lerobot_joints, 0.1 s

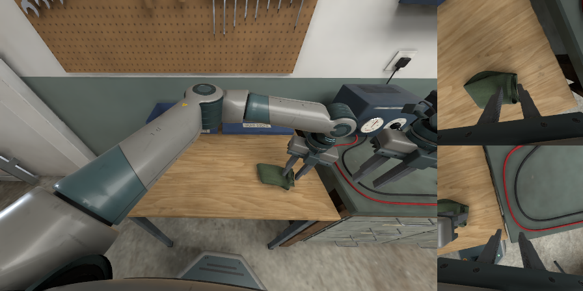R joints 90 79 -74 132 -80 102 -109, 407 -411 142, 0 0 -100, -29 -96 0, 42. L joints 90 -17 -92 80 90 -92 82, 471 -237 46, 2 8 -100, -26 -96 -8, 36. Torso joints 605. Base. Head 6 46. Camera 134 4 531, 68 8 -72, 11 -99 0
{"right_j1.pos": 89.7, "right_j2.pos": 78.8, "right_j3.pos": -73.8, "right_j4.pos": 131.7, "right_j5.pos": -79.6, "right_j6.pos": 101.7, "right_j7.pos": -109.0, "right_grip.pos": 33, "left_j1.pos": 90.1, "left_j2.pos": -16.8, "left_j3.pos": -92.3, "left_j4.pos": 80.2, "left_j5.pos": 89.8, "left_j6.pos": -92.0, "left_j7.pos": 81.8, "left_grip.pos": 28, "t1.pos": 604.9, "forward.pos": 0.0, "left.pos": 0.0, "turn_left.pos": 0.0, "pan.pos": 6.4, "tilt.pos": 46.3}

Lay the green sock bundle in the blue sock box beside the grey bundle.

{"right_j1.pos": 89.6, "right_j2.pos": 78.9, "right_j3.pos": -73.9, "right_j4.pos": 131.8, "right_j5.pos": -79.7, "right_j6.pos": 101.6, "right_j7.pos": -109.1, "right_grip.pos": 33, "left_j1.pos": 90.4, "left_j2.pos": -13.2, "left_j3.pos": -90.0, "left_j4.pos": 84.5, "left_j5.pos": 89.9, "left_j6.pos": -90.0, "left_j7.pos": 72.5, "left_grip.pos": 37, "t1.pos": 606.0, "forward.pos": 0.0, "left.pos": 0.0, "turn_left.pos": 0.0, "pan.pos": 6.4, "tilt.pos": 46.3}
